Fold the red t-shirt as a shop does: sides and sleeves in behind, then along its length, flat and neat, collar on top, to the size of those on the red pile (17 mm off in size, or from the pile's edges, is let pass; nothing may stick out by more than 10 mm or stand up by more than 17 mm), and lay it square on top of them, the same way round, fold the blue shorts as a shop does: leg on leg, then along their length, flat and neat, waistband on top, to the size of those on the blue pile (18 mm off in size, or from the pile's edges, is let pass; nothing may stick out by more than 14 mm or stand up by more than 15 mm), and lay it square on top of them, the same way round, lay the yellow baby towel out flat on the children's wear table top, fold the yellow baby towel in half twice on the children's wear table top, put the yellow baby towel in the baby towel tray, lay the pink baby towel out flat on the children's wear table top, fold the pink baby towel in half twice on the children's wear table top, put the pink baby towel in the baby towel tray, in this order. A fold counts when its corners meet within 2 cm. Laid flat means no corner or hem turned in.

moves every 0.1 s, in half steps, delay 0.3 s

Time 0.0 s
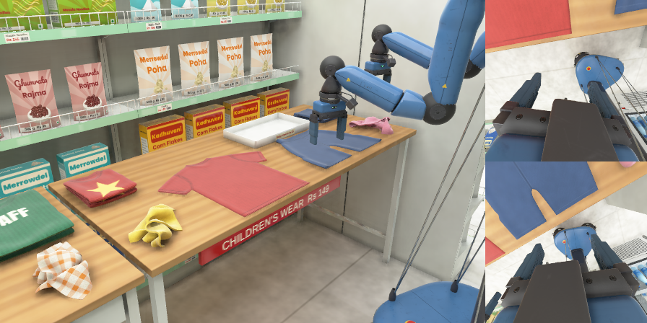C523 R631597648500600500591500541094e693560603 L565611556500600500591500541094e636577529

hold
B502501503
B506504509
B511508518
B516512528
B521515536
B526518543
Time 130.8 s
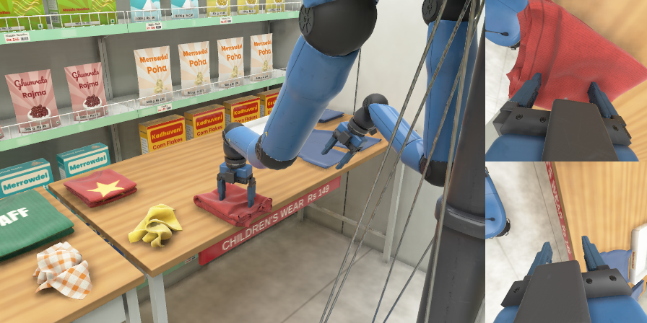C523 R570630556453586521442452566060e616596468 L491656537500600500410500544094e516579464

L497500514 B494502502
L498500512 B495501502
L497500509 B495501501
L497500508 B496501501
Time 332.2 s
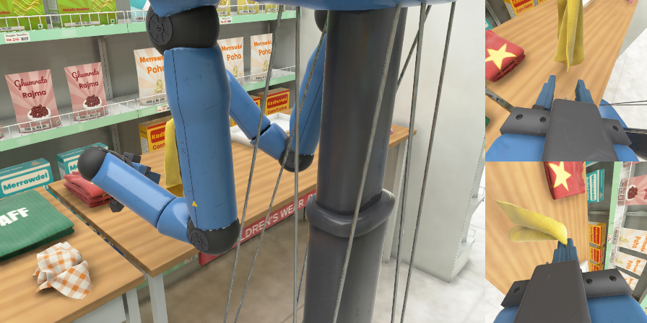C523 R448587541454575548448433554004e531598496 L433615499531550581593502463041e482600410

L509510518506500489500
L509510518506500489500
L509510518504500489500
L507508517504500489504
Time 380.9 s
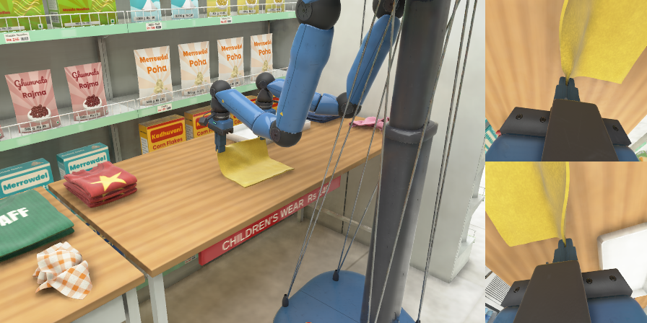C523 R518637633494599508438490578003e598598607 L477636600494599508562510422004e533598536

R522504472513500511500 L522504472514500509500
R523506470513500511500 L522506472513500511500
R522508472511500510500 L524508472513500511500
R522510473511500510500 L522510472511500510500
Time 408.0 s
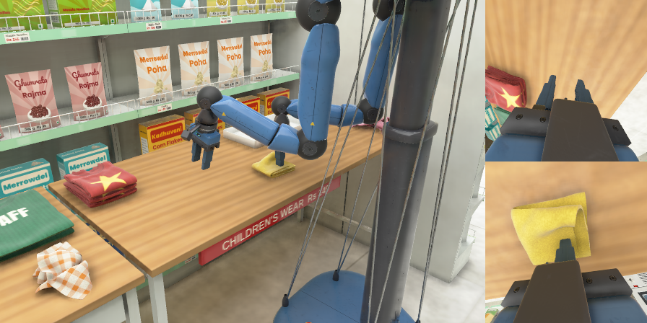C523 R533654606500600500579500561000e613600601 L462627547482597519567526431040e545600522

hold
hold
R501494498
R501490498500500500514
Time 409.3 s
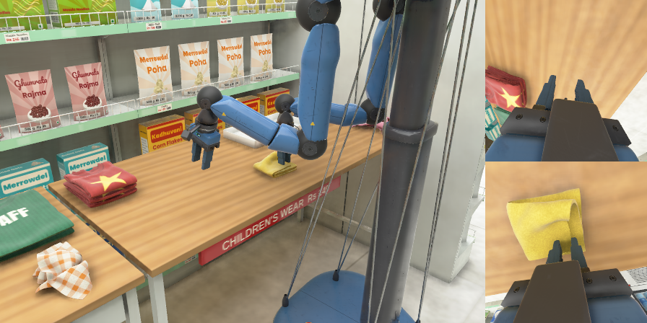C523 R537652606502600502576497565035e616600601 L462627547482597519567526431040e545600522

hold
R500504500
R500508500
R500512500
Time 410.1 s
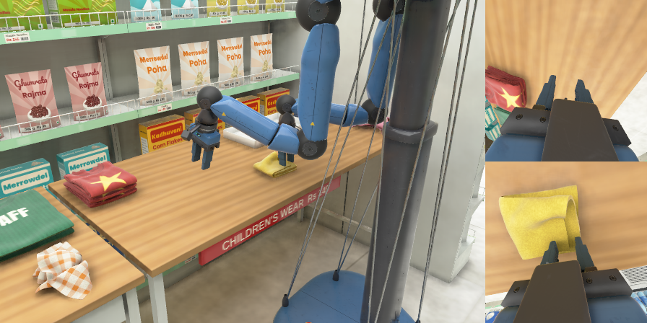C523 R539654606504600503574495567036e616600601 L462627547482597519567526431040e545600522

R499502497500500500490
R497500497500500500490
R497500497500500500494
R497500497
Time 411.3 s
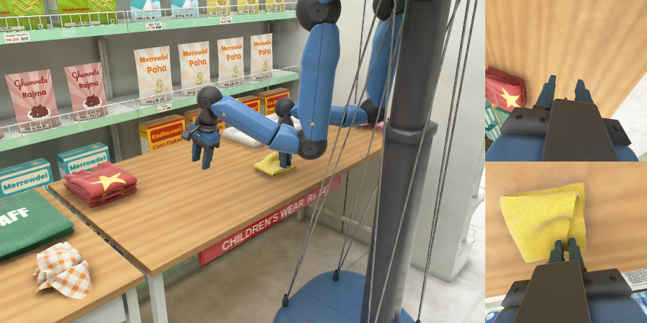C523 R538655605504600503574495567015e615600601 L462627547482597519567526431040e545600522

hold
R500502500
R500502500500500500497
hold
hold
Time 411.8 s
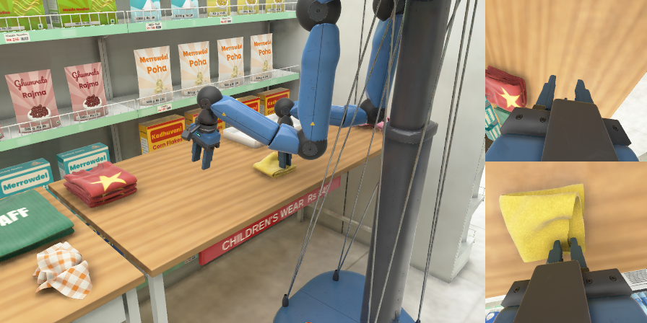C523 R537655604504600503574495567020e615600601 L462627547482597519567526431040e545600522

R500502500507500492500
R500504500516500484500
R498504499520500479500
R498504499518500479500
R498506499515500482500
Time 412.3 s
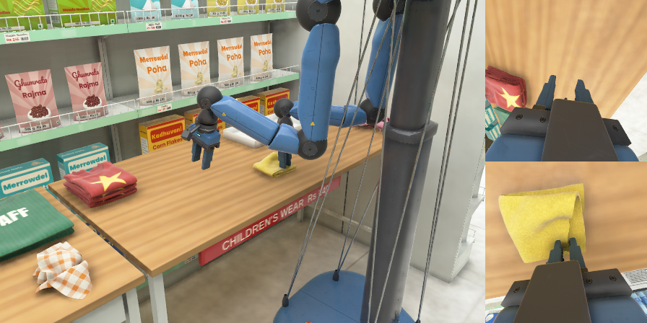C523 R537655604508599507574489567017e611600601 L462626547482597519567526431040e545600522

R498506499513500485493
R498506499510500489500
R497506497506500494500
R497506497503500497500
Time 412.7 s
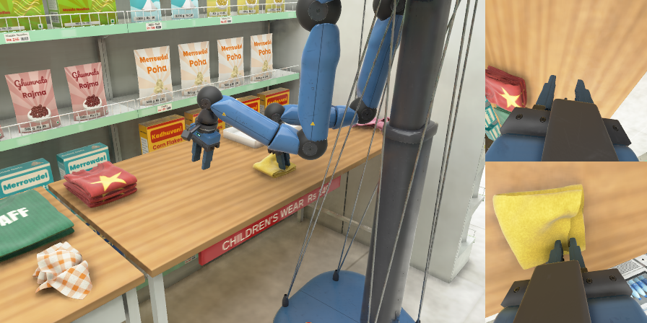C523 R537655604523595520570469564016e603599599 L462626547482596519567526431040e545600522

hold
R497506497
R499506497497500501495
hold
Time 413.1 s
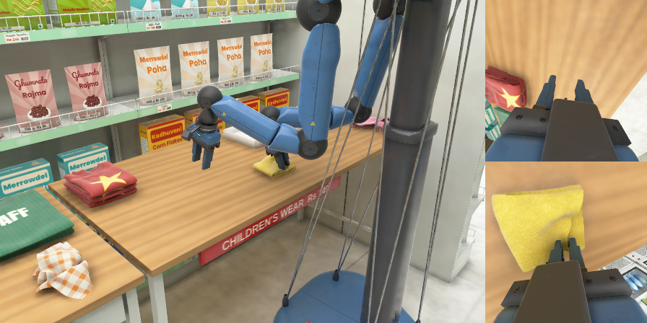C523 R536655603526594523569465563008e600598599 L462627547482597519567526431040e545600522

R502504501499500502500
hold
R500504500
hold
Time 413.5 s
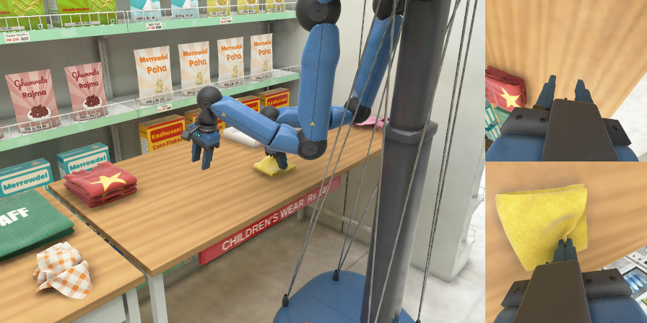C523 R536655603526594523570466563003e600598599 L462627547482597519567526431040e545600522

hold
R502498501497500503500
R502494501493500508500
R502492501490500509500
R502488501488500511500
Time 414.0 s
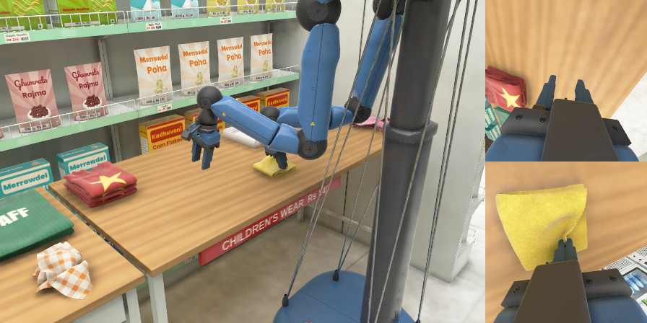C523 R536655603525594522570467563003e601598599 L462627547482597519567526431040e545600522

R502488501487500513500
R504490499489500515500
R506490500486500516500
R509492503484500518500
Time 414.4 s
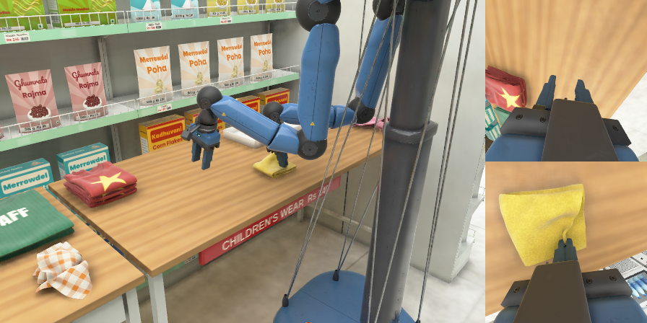C523 R536653603518597515572477565003e606599600 L462627547482597519567526431040e545600522

R511496506483500520500
R511496504482500521500
R512496502483500520500
R511498504483500520500
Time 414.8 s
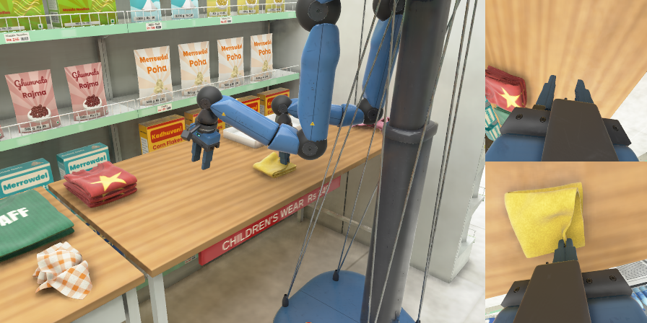C523 R538651604505600504574494567003e616600601 L462627547482597519567526431040e545600522

R509502503483500520500
R508504503484500518500
R506506502486500516500
R506506502487500515500
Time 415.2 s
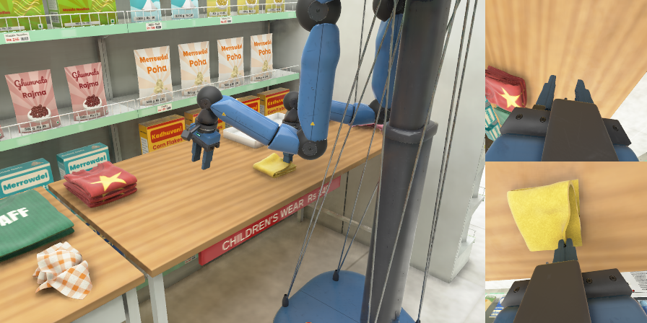C523 R540651605490599491573514566003e627600600 L462627547482597519567526431040e545600522

R506506502489500513500
R504504501492500510500
R502502501494500506500
hold
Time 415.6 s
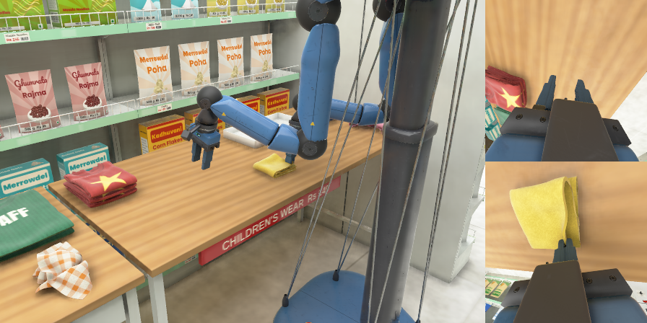C523 R542652605478595480571530564003e633599598 L462627547482597519567526431040e545600522

R500500500500500500500
hold
R500500500
R504502501499500502500
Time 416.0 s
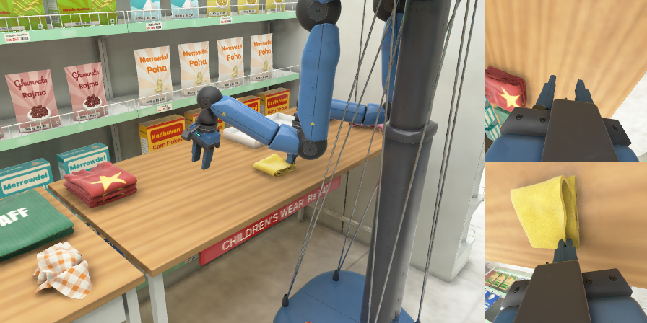C523 R542652605474594477570535563003e634599597 L462627547482597519567526431040e545600522

R506502502497500503500
R506502502497500503500
R506502502497500503515
R504500501497500501509
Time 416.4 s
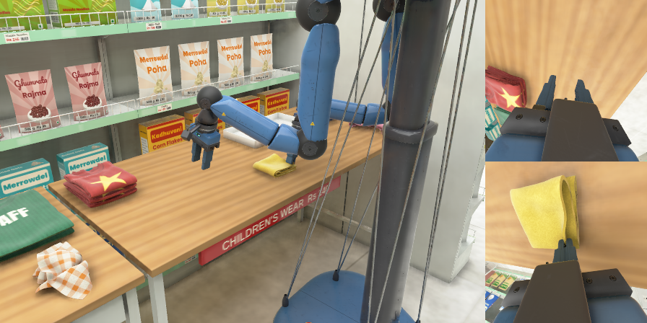C523 R543653605473593476569536563003e635599596 L462627547482597519567526431040e545600522

hold
hold
R500500500500500500506
R502498501
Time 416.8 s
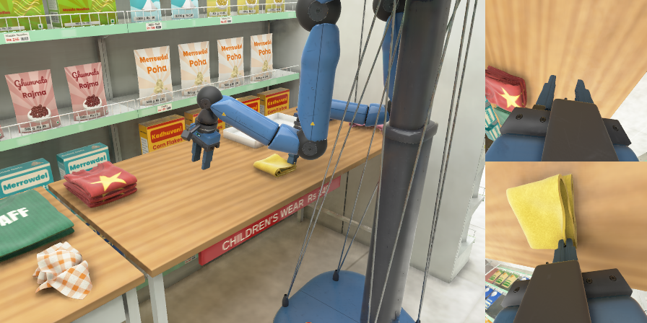C523 R543653606472593474569538562018e636599596 L462627547482597519567526431040e545600522

R503494503500500500518
R503488503503500497500
R503484505506500496500
R501486504506500496500
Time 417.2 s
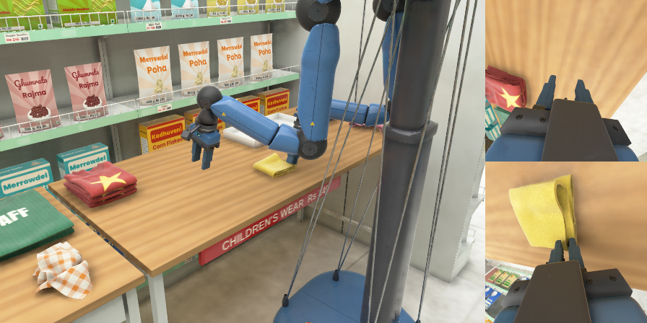C523 R544653606472593474569538562029e636599596 L462627547482597519567526431040e545600522

R501486504504500495504
R499486504504500495500
R496484505504500493500
R496482507506500494500
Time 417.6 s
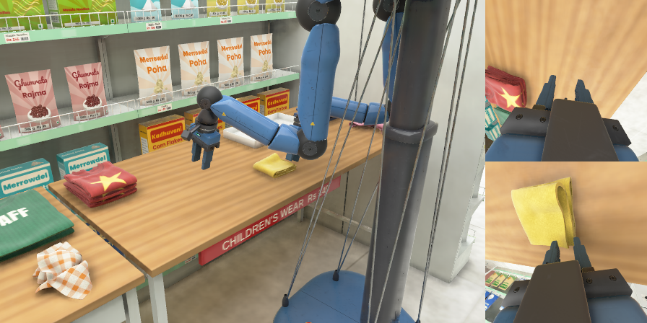C523 R544649607476594478570533563034e635599596 L462627547482597519567526431040e545600522

R494480506506500494506
R494480506507500492500
R492480510507500492500
R490480509507500492500
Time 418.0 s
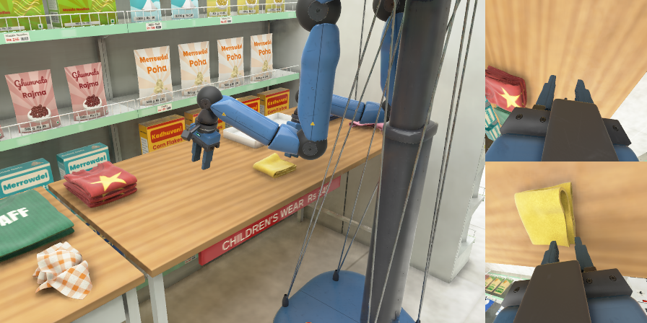C523 R543645608480596482571527565040e631599598 L462627547482597519567526431040e545600522

R489480509506500494506
R489482509504500495500
R490486509504500495500
R490490509504500495500
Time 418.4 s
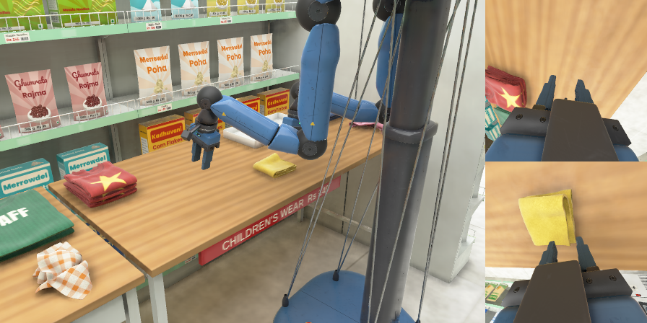C523 R541641610486598487573519566046e625600600 L462627547482597519567526431040e545600522

R491490508503500497500
hold
R498498499
hold
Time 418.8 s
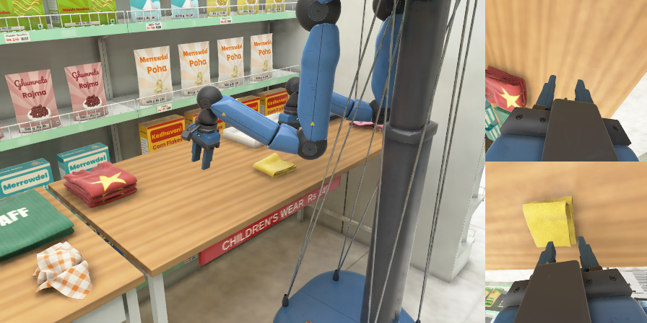C523 R539638612489599490573515566046e621600601 L462627547482597519567526431040e545600522

R500500500
R500502500501500498494
R502506494
R502508488503500499486
R501512485503500497500
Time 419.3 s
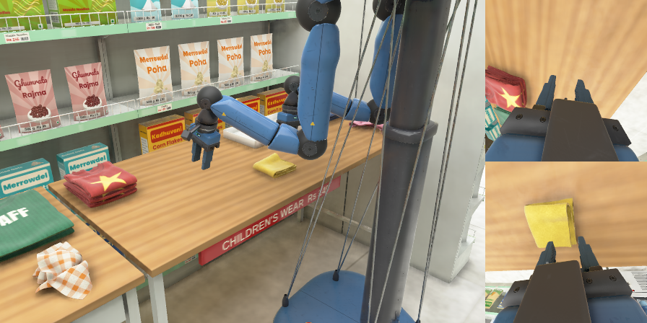C523 R539638612489599490573514566046e620600601 L462627547482597519567526431040e545600522

R501516484503500497481
R502518482503500497500
R504520482504500495489
R503522484504500495500
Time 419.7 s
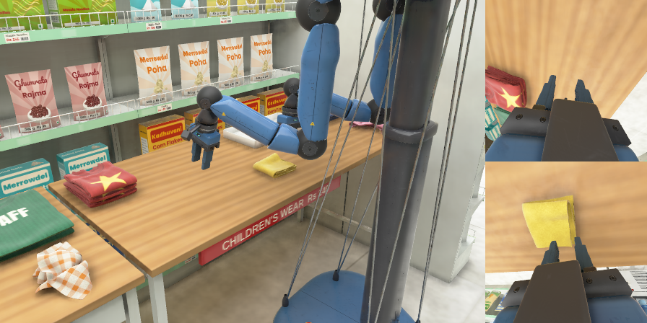C523 R539641609492599492574511567021e621600601 L462627547482597519567526431040e545600522

R503522484504500495490
R504522489504500495500
R504522493503500497500
R504522495503500497500
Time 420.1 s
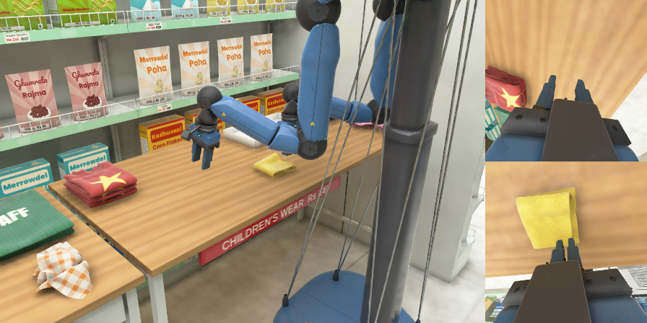C523 R540646605496600495574506567000e621600601 L462627547482597519567526431040e545600522

R504522495
R503520497503500499500
R504520499
R504518501501500498500
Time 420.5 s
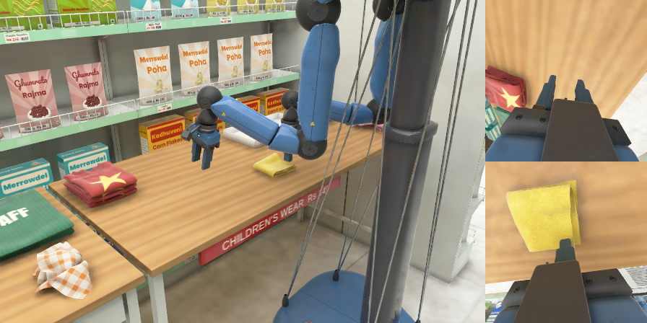C523 R540650604498600498574503567000e621600601 L462627547482597519567526431040e545600522

R504514501501500498500
R504512501
R504512501
R504508501501500498500
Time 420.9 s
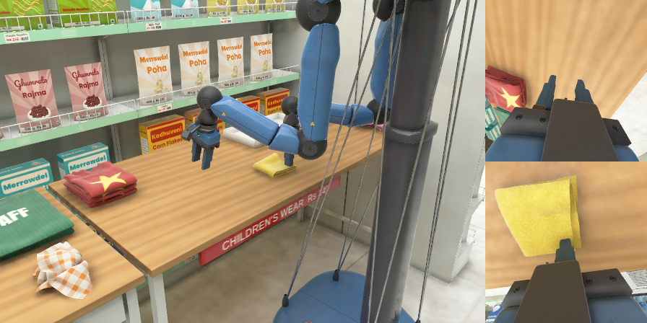C523 R541655604499600499574501567000e621600601 L462627547482597519567526431040e545600522

hold
R502496501
R502490501
R501484503
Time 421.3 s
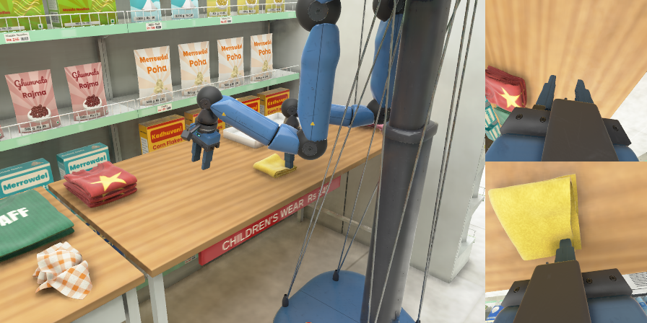C523 R541656604500600499574501567000e621600601 L462627547482596519567526431040e545600522

R499480502
R497480501
R497478503
R494478506
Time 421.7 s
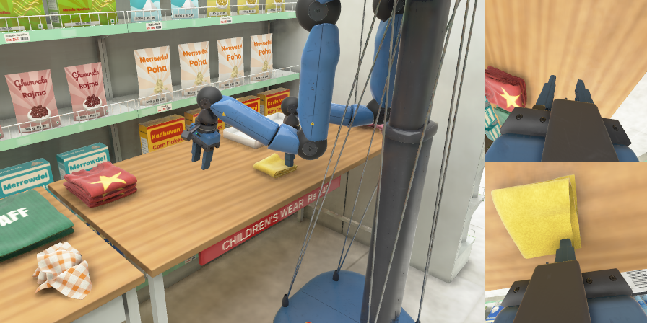C523 R542653605500600499574500567000e621600601 L462627547482597519567526431040e545600522

R490478511
R480478521
R470480532
R466486539
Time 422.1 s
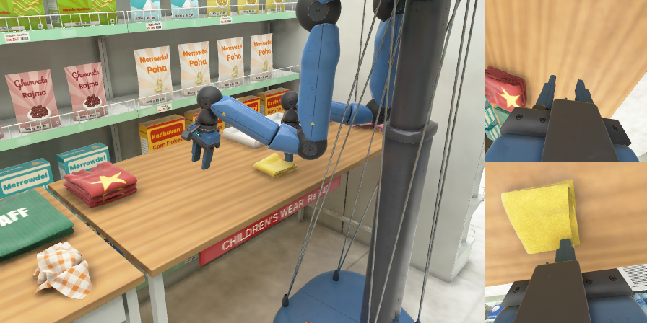C523 R540649606500600499574500567000e619600601 L462627547482597519567526431040e545600522

R466494539
R468502540
R470508538
R478510528
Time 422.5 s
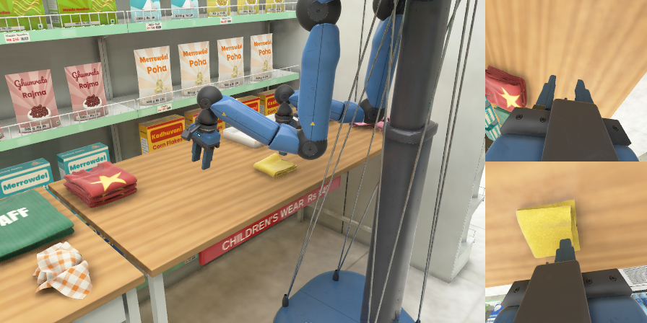C523 R533645614500600499574500567000e611600602 L462627547482597519567526431040e545600522

R486512516
R492516510
R498518506
R499520502
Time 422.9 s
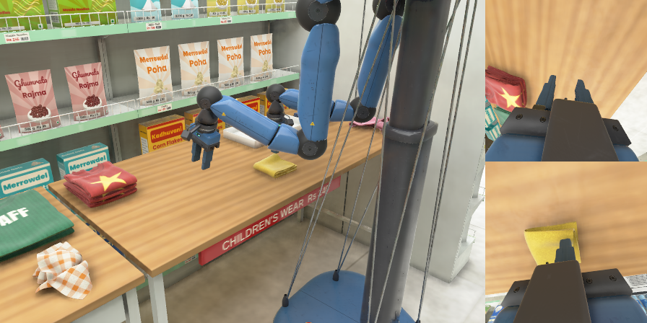C523 R528647620500600499574500567000e605599604 L462627547482597519567526431040e545600522

R500520500
R500520500
R502518501
R502518501
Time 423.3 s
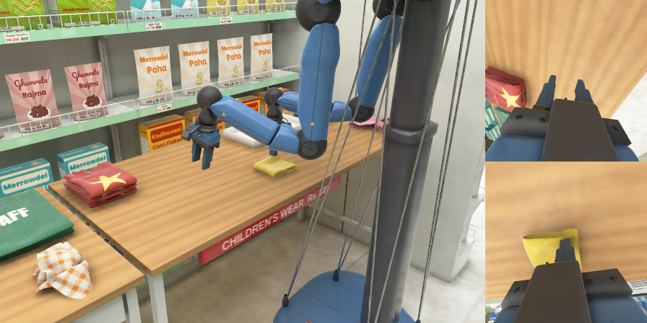C523 R527651621500600499574500567000e605599604 L462627547482597519567526431040e545600522

R500516500
R500508500
hold
R502496501
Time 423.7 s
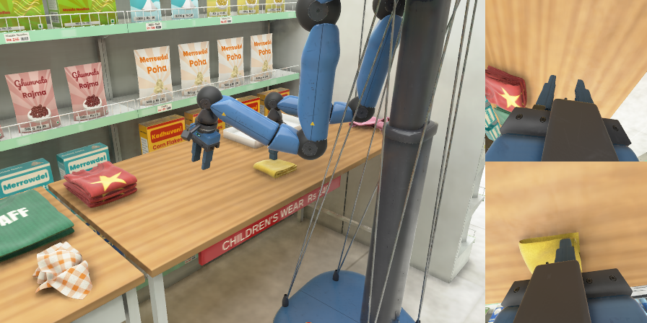C523 R527656621500600499574500567000e605599604 L462627547482597519567526431040e545600522

R503490499500500500514
R503484499500500500507
R501480498
R503478499
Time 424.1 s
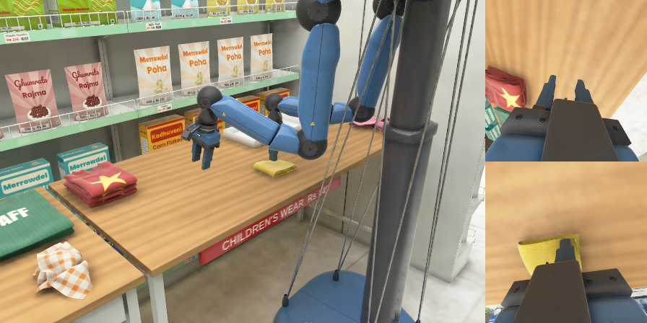C523 R528655621500600499574500567000e605599604 L462627547482597519567526431040e545600522

R503476499500500500497
R503476497
R506478496499500502518
R511480493
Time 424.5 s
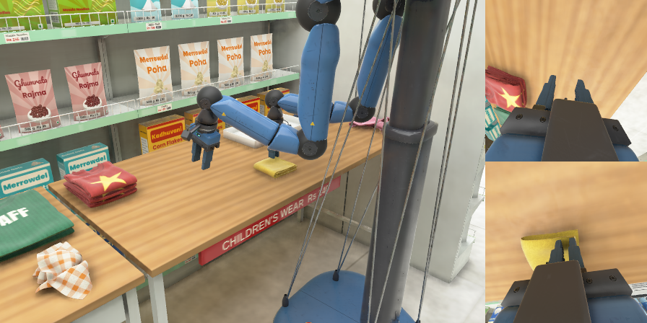C523 R528651621500600499574500567005e606599604 L462627547482597519567526431040e545600522

R514480490497500503523
R517482487496500505500
R522486484497500503508
R525486483497500503500
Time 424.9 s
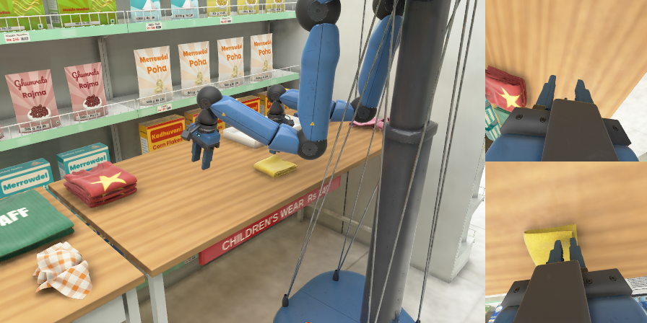C523 R530645619498600498574503567033e608600603 L462627547482597519567526431040e545600522

R524488485497500503505
R520490486
R517492487497500501500
R511496493
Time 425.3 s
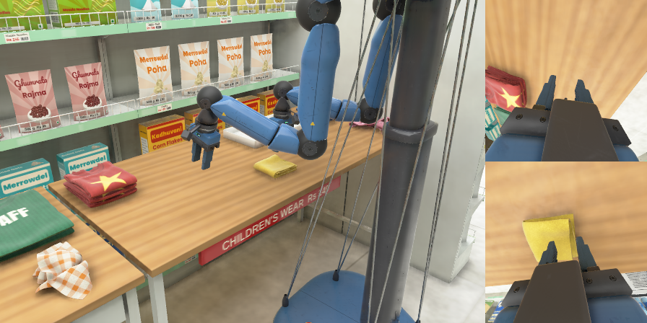C523 R535642616495600496574506567046e614600602 L462627547482597519567526431040e545600522

hold
hold
R502502494503500497500
R506502487504500495496
